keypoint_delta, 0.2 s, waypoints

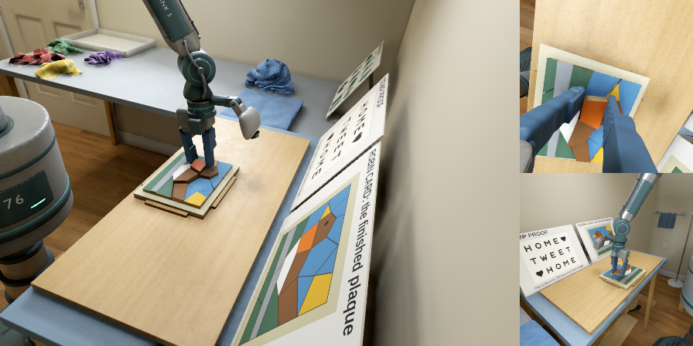R -93 493 730, 11 99 -4, 94 -12 -32, 34. Camera 554, 5 58 81, 100 -9 0

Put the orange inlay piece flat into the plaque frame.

R500500500486501504515498494
